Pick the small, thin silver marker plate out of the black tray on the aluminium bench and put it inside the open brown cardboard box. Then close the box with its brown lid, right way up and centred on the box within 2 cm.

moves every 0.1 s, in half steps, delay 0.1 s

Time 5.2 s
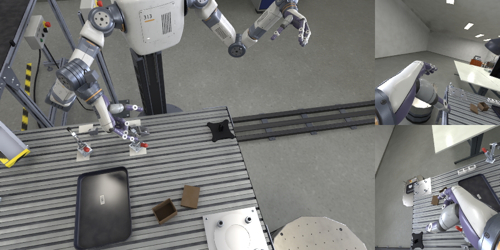C556 R463652351581557514486543411052t515500625i515591625m506543574r490540566l479539559e381676399 L603639448452547426436539566096t515512623i521394624m504394625r487393622l472396602e574700515

R444556470507526532500t500511486i501489483
R441572468507526532500t501511484i501490488
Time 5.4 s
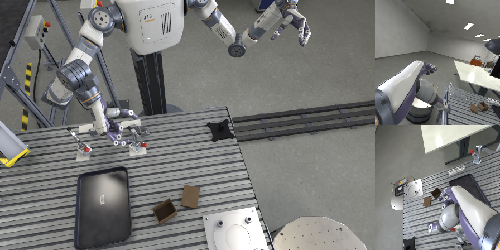C556 R458657349576564509473543414041t515507621i516583617m506543574r490540566l479539559e378674399 L603639448452547426436539566096t515512623i521394624m504394625r487393622l472396602e574700515

R439580467507526532500t501512489i501490494
R438588468508526531500t501512495i501491499
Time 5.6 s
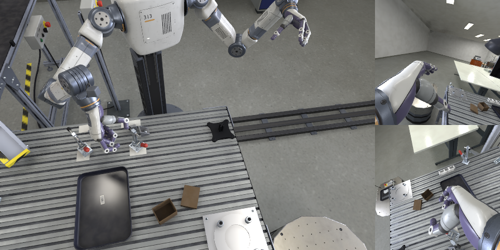C556 R452664345569572504462541417030t516514610i516576608m506543574r490540566l479539559e376673400 L603639448452547426436539566096t515512623i521394624m504394625r487393622l472396602e574700515

R439594469508526531500t500505498i500497499m500500499r500500499l500500499
R442598472508524531500t500502499i500497500m500500501r500501500l499500500
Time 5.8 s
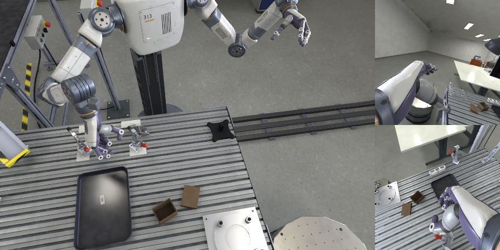C556 R445674342562579500451539422020t517522607i517570608m506543574r490540566l479539559e373673402 L603639448452547426436539566096t515512623i521394624m504394625r487393622l472396602e574700515

R444598473507524529500m500500501l500500501
R445598472507524529500t500501500l500500501
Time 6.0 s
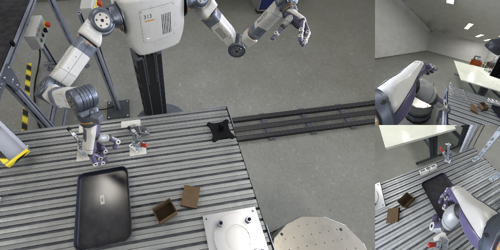C556 R440683339553585498441535428019t517522606i517569608m506543574r490540566l478539559e371673403 L603639448452547426436539566096t515512623i521394624m504394625r487393622l472396602e574700515

R448600472507524529500t500502500i500497499
R453602468507524529500t501508498i502492497m500500497r500500497l500501498
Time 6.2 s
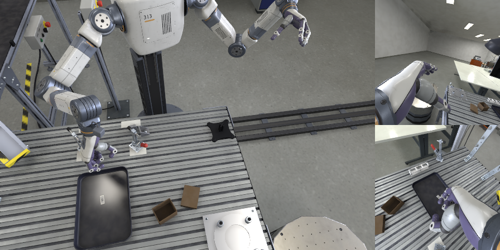C556 R434693336545589496432531434018t517523606i517568608m506543575r490541566l479539560e371674405 L603639448452547426436539566096t515512623i521394624m504394625r487393622l472396602e574700515

R458602469505524531500t500502499i500498499m500500499r500499500l500500499
R459600471505524531500t500500501i499503501m500500501l501500500
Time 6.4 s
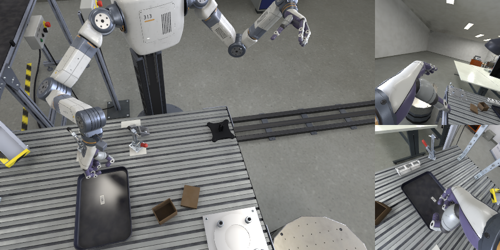C556 R429704333535593495424525440011t517527605i518564606m506543573r490541565l478539559e372676405 L603639448452547426436539566096t515512623i521394624m504394625r487393622l472396602e574700515

R460600476507526532500e535520490
R463602479507528532500t500499501l500500501
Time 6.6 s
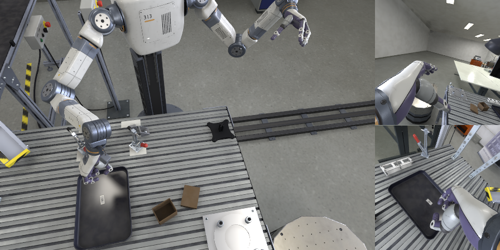C556 R425714330525597494417518447014t517526606i517567607m506543574r490540566l479539559e375679404 L603639448452547426436539566096t515512623i521394624m504394625r487393622l472396602e574700515

R470598480507526532500i500501500
R476592485507526529500
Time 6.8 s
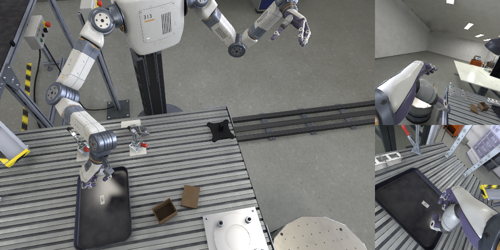C556 R420724328514599495411510456015t517526607i517568608m506543575r490540566l479539560e379680403 L603639448452547426436539566096t515512623i521394624m504394625r487393622l472396602e574699515

R481582489505522528500
R485572493503516521500
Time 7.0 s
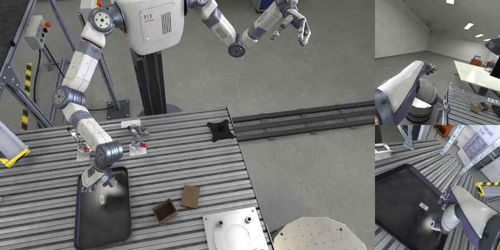C556 R418733326504600497407502463015t517526607i517569608m506543575r490540566l478539560e385683402 L603639448452547426436539566096t515512623i521394624m504394625r487393622l472396602e574700515

R490562494502508513500
R494538495
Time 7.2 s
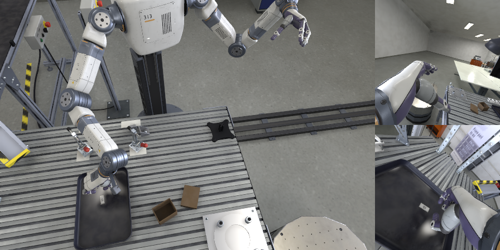C556 R416740326497600498405496468015t517526607i517569608m506543575r490540566l478539560e390686401 L603640448452547426436539566096t515512623i521394624m504394625r487393622l472396602e574700515

hold
hold
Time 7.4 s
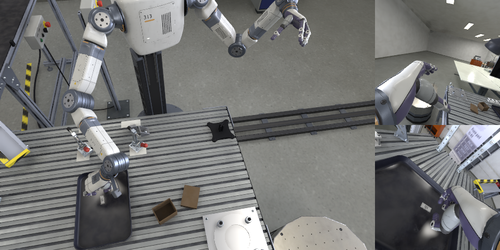C556 R415743325496600498405496468015t517526607i517569608m506543575r490540566l478539560e392687401 L603639448452547426436539566096t515512623i521394624m504394625r487393622l472396602e574700515

R502500501
hold
R498510496500502500500
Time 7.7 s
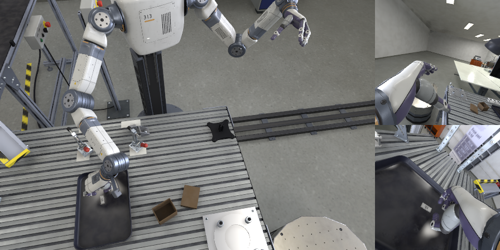C556 R416743325496600498405496468015t517526607i517569608m506543575r490540566l478539560e392687401 L603639448452547426436539566096t515512623i521394624m504394625r487393622l472396602e574700515

R495528490
R493540489
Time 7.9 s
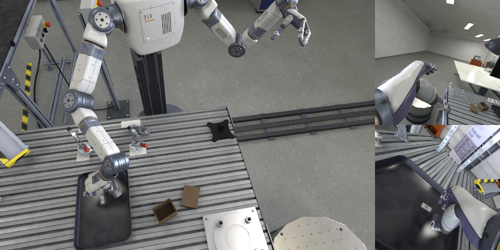C556 R415743325496600498405496469015t517526607i517569608m506543575r490540566l478539560e393687401 L603639448452547426436539566096t515512623i521394624m504394625r487393622l472396602e574700515

R495538493
R500530497
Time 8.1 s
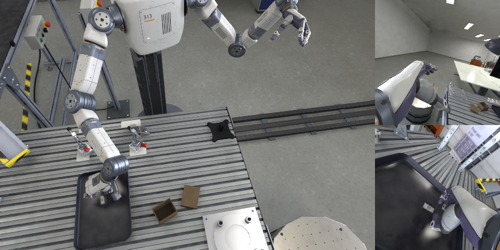C556 R415747324496600498405496469015t517526607i517569608m506543575r490540566l478539560e394688401 L603639448452547426436539566096t515512623i521394624m504394625r487393622l472396602e574700515

R500522500
R500514500
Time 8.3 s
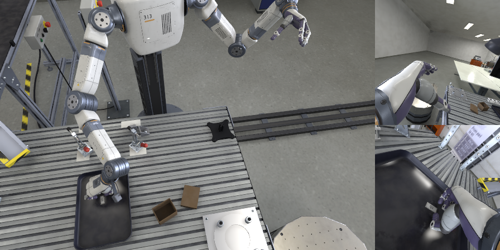C556 R415751323496600499405496469015t517526607i517569608m506543575r490540566l478539560e396689401 L603639448452547426436539566096t515512623i521394624m504394625r487393622l472396602e574700515

R500508500
hold
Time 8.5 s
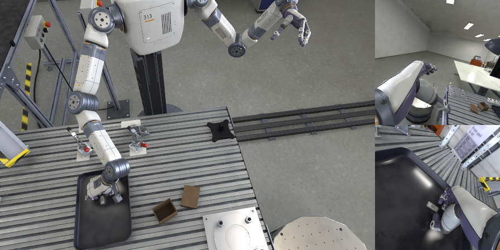C556 R415752323496600498405496469015t517526607i517569608m506543575r490540566l478539560e396689401 L603639448452547426436539566096t515512623i521394624m504394625r487393622l472396602e574700515

hold
Rt501505500i501495500
hold
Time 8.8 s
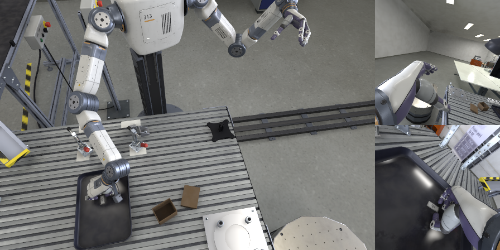C556 R415752323496600498405496469015t517526606i517569608m506543575r490540566l478539560e397689401 L603639448452547426436539566096t515512623i521394624m504394625r487393622l472396602e574700515

Ri500495500
Ri500495500
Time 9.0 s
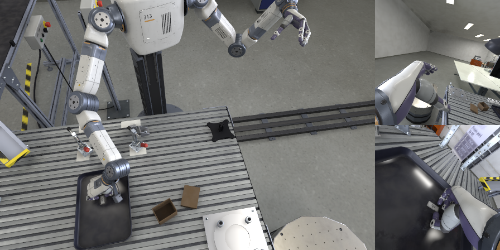C556 R415752323496600498405496469010t517529606i518565608m506543575r490540566l478539560e397689401 L603639448452547426436539566096t515512623i521394624m504394625r487393622l472396602e574700515

Rt500501500i500495500
Rt500502500i501495500
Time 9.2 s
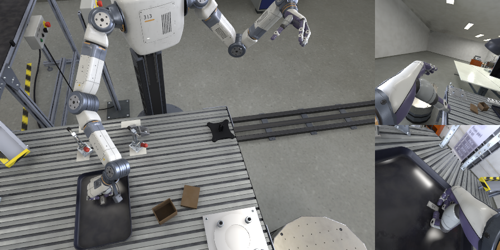C556 R415752323496600498405496469007t518531606i518563608m506543575r490540566l478539560e397689401 L603639448452547426436539566096t515512623i521394624m504394625r487393622l472396602e574700515

Rt500503500i501495500
Rt500504500i501495500
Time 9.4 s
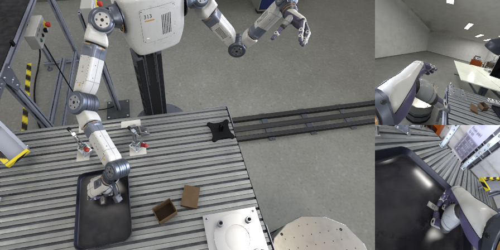C556 R415752323496600498405496469005t518532606i518559608m506543575r490540566l478539560e397689401 L603639448452547426436539566096t515512623i521394624m504394625r487393622l472396602e574700515

Rt500500499i500498499m500500499
Rt500503498i500496497m500500497r500501498l501500498
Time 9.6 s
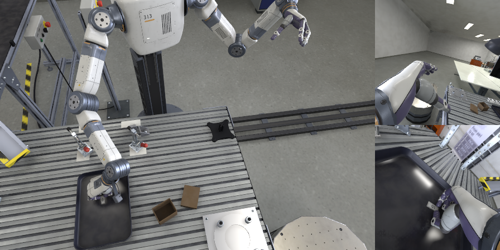C556 R415752323496600498405496469003t518532607i519558609m506543575r490540566l478539560e396689401 L603639448452547426436539566096t515512623i521394624m504394625r487393622l472396602e574700515

Rr500500497
Rt501505498i501495498m500500497r500500497l501500497
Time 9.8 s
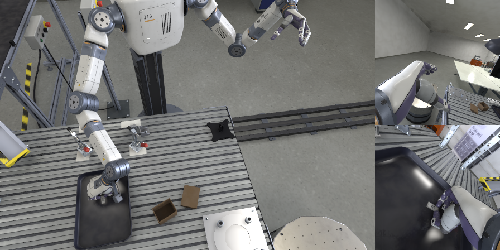C556 R415752323496600498405496469004t517532607i518558608m506543573r490540566l479539559e396689401 L603639448452547426436539566096t515512623i521394624m504394625r487393622l472396602e574700515

Rm500500497r500500497
Rt500504498m500500497r500500497l500500497
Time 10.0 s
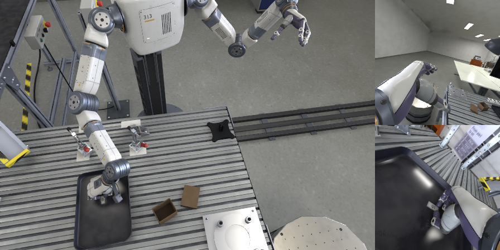C556 R415752323496600498405496469004t518532607i518559608m506543571r490540564l479539557e397689401 L603639448452547426436539566096t515512623i521394624m504394625r487393622l472396602e574700515

Rm500500497r500500497
hold
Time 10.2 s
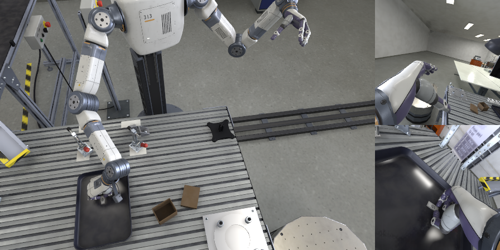C556 R415752323496600498405496469004t518532607i518559609m506543569r491540562l479539556e396689401 L603639448452547426436539566096t515512623i521394624m504394625r487393622l472396602e574700515

R500498500m500500497r500501498l500501498
R500492500
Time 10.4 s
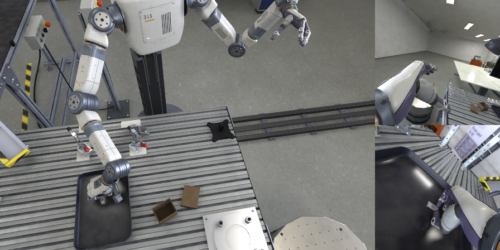C556 R415752323496600498405496469004t518532607i518559609m506543568r491540560l479539555e396689401 L603639448452547426436539566096t515512623i521394624m504394625r487393622l472396602e574700515

R500484500
R500476500i501495497m500501499r499501499l500501499e488488495
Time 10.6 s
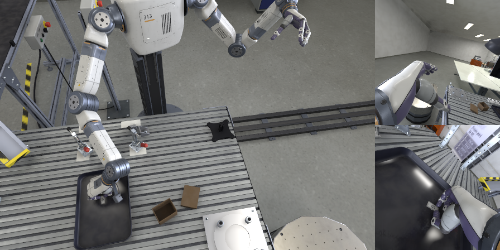C556 R415752323496600498405496469004t518532607i518559609m506543566r491541559l479540553e396689401 L603639448452547426436539566096t515512623i521394624m504394625r487393622l472396602e574700515

R502470501
R500464500
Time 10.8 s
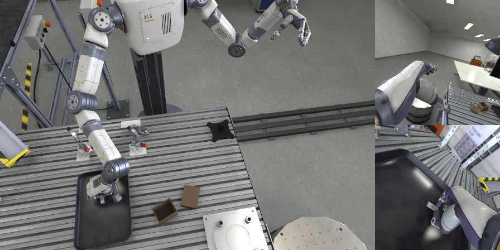C556 R415750324496600498405496469004t518532607i518559609m506544565r490541559l479540553e395688401 L603639448452547426436539566096t515512623i521394624m504394625r487393622l472396602e574700515

R500470503r500501499
R500482500
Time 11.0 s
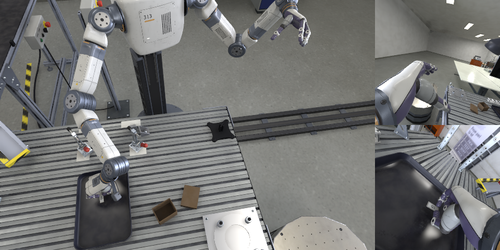C556 R415746324496600498405495469004t518532607i519558609m506544565r490541558l478541552e394687401 L603639448452547426436539566096t515512623i521394624m504394625r487393622l472396602e574700515

hold
hold
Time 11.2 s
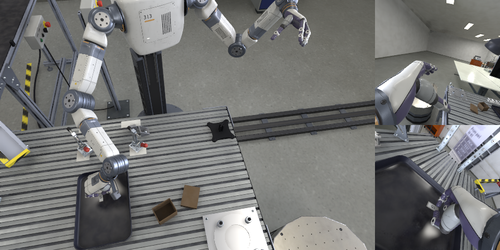C556 R415744324496600498405496469004t518532607i519558609m506544565r490542558l478541552e393687400 L603639448452547426436539566096t515512623i521394624m504394625r487393622l472396602e574700515

hold
R503492500500492503500
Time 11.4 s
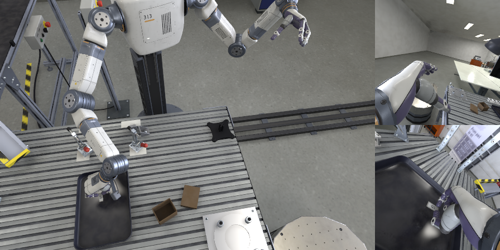C556 R415744324496600498405496469004t518532607i519558609m506544565r490542558l478541552e393686400 L603639448452547426436539566096t515512623i521394624m504394625r487393622l472396602e574700515

R507484498499480507500
R513480498498470512500
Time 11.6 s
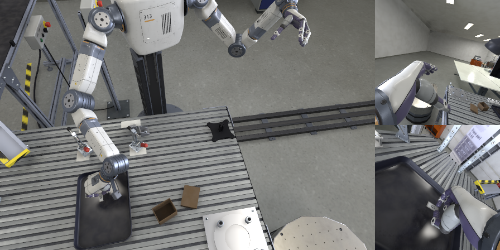C556 R415743324495600498406495466004t518532607i519558609m506544565r490542558l478541552e393686400 L603639448452547426436539566096t515512623i521394624m504394625r487393622l472396602e574700515

R517482499498464514500
R520484498499462517500
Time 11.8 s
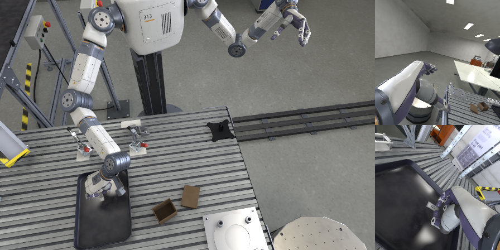C556 R416741323491600497411490456004t518532607i519558609m506544565r490542558l478541552e391686401 L603639448452547426436539566096t515512623i521394624m504394625r487393622l472396602e574700515

R521486497499462517500
R526486494497462516500
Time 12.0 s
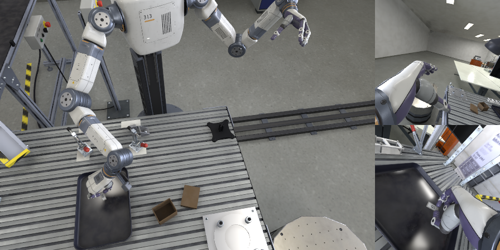C556 R418740323485599495418485445004t518532607i519558609m506544565r490542557l478541552e390685401 L603639448452547426436539566096t515512623i521394624m504394625r487393622l472396602e574700515

R528486492498462514500
R531484492497460516500
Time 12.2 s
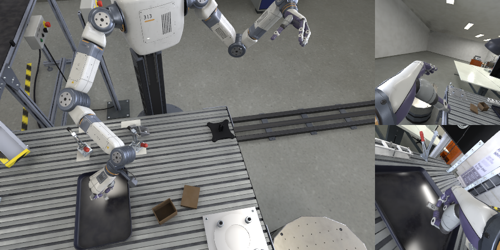C556 R420738323481598492427480435004t518532607i519558609m506544565r490542557l478541552e389685401 L603639448452547426436539566096t515512623i521394624m504394625r487393622l472396602e574700515

R532484493497460516500e488486495
R536486494498462514500
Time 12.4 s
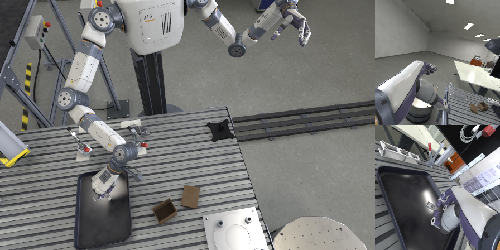C556 R423737322477597488437476426004t518532607i519558609m506544565r490542557l478541552e388684401 L603639448452547426436539566096t515512623i521394624m504394625r487393622l472396602e574700515

R539486491498462514500
R541486492499462517500
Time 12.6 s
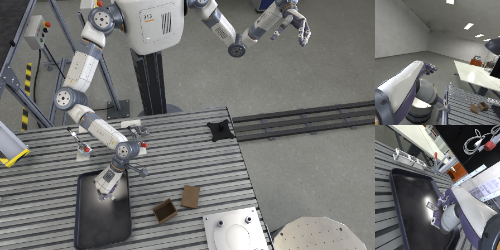C556 R427735321474595484449473419004t518532607i519558609m506544565r490542557l478541552e387683400 L603639448452547426436539566096t515512623i521394624m504394625r487393622l472396602e574700515

R541486492499462517500
R543490492498462514500
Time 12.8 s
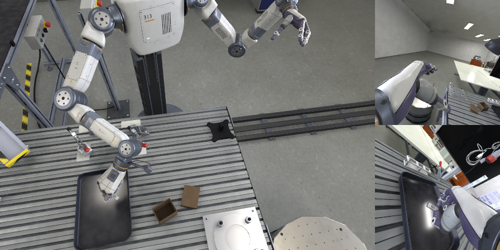C556 R430734320471594480461470413004t518532607i519558609m506544565r490542557l478541552e387682400 L603639448452547426436539566096t515512623i521394624m504394625r487393622l472396602e574700515

R545490491498462514500
R546492489497460516500
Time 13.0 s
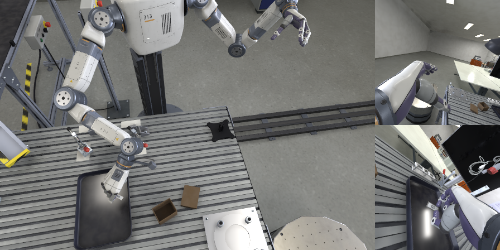C556 R435733319469592476475468409004t518532607i519558609m506544565r490542557l478541552e387682399 L603639448452547426436539566096t515512623i521394624m504394625r487393622l472396602e574700515

R547492488497460516500
R549492489497460516500
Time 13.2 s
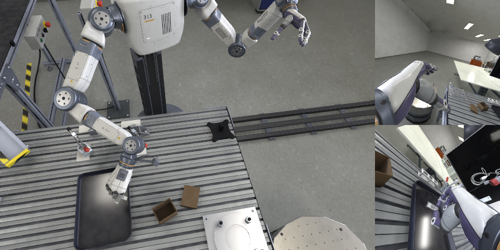C556 R439732318467590471489466407004t518532607i519558609m506544565r490542557l478541552e388681399 L603639448452547426436539566096t515512623i521394624m504394625r487393622l472396602e574700515

R550492490498462514500e506486490
R549490492498462514500
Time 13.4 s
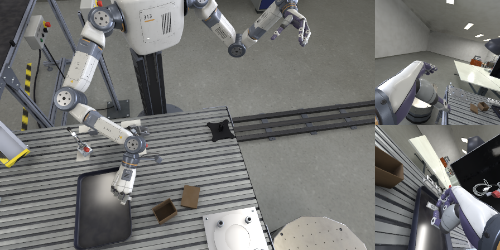C556 R444731317466588466503465406004t518532607i519558609m506544565r490542557l478541552e388681398 L603639448452547426436539566096t515512623i521394624m504394625r487393622l472396602e574700515

R547490491500462516500
R546492492499462517500
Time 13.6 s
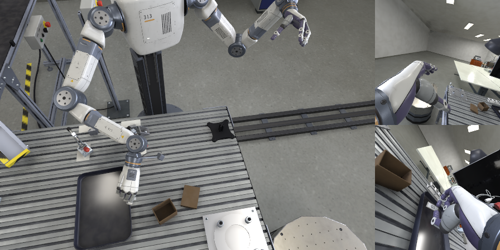C556 R448730316467586461517465408004t518532607i519558609m506544565r490542557l478541552e389679397 L603639448452547426436539566096t515512623i521394624m504394625r487393622l472396602e574699515

R545494491497462516500
R545494494498460514500
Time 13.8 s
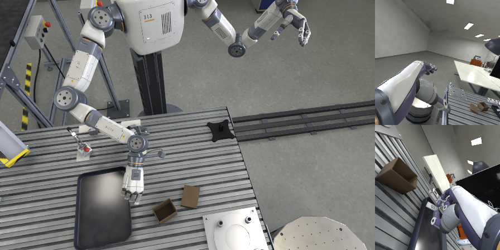C556 R453729315467584457531466411004t518532607i519558609m506544565r490542557l478541552e390678396 L603639448452547426436539566096t515512623i521394624m504394625r487393622l472396602e574699515

R543492492498460514500
R545494494498460514500
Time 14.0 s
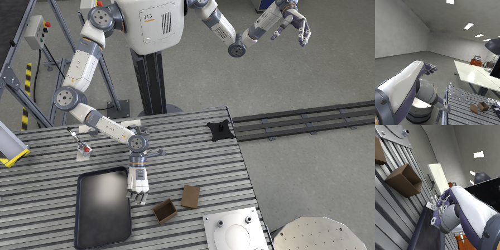C556 R457728314469582452544467416004t518532607i519558609m506544565r490542557l478541552e390677396 L603639448452547426436539566096t515512623i521394624m504394625r487393622l472396602e574699515

R545496491497462516500
R545496491498462514500
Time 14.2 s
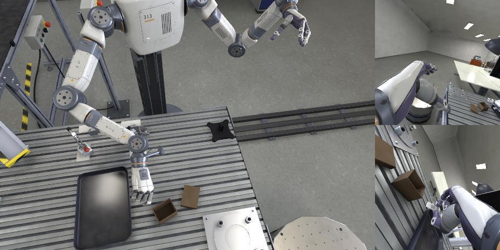C556 R462728313471580447556469423004t518532607i519558609m506544565r490542557l478541552e390676395 L603639448452547426436539566096t515512623i521394624m504394625r487393622l472396602e574699515

R542498491500460516500
R539498491500460516500e507476485
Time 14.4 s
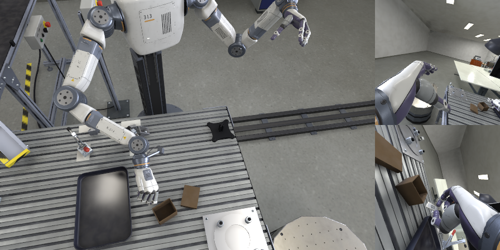C556 R466728312474578443567472431004t518532607i519558609m506544565r490542557l478541552e391675394 L603639448452547426436539566096t515512623i521394624m504394625r487393622l472396602e574699515

R537500490497462516500e510476485
R535502490497462516500
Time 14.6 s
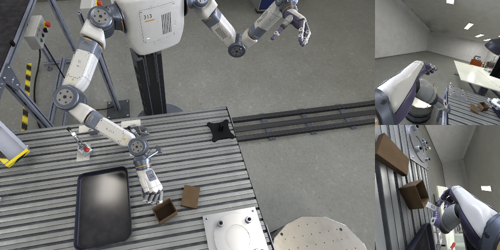C556 R470727311477576440577476441004t518532607i519558609m506544565r490542557l478541552e392673393 L603639448452547426436539566096t515512623i521394624m504394625r487393622l472396602e574700515

R532504490498460514500
R528504492498460514500
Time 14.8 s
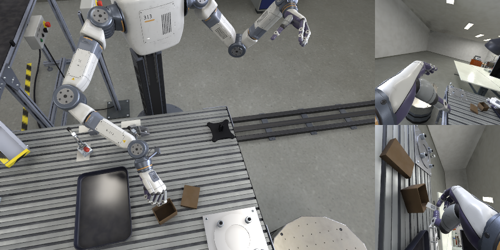C556 R473728310481574436585480452004t518532607i519558609m506544565r490542557l478541552e394671392 L603639448452547426436539566096t515512623i521394624m504394625r487393622l472396602e574700515

R526506494500462516500
R527510496500462516500
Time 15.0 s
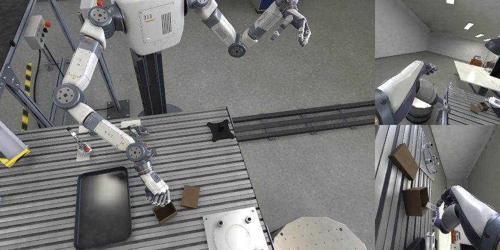C556 R476728309486573433592485464004t518532607i519558609m506544565r490542557l478541552e394669390 L603639448452547426436539566096t515512623i521394624m504394625r487393622l472396602e574700515

R525510495500462516500
R520510496498462514500
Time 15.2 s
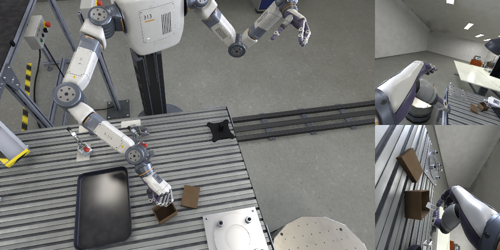C556 R479729308491572432597490476004t518532607i519558609m506544565r490542557l478541552e396665389 L603639448452547426436539566096t515512623i521394624m504394625r487393622l472396602e574700515

R515508495498464514500
R511514496500470513500
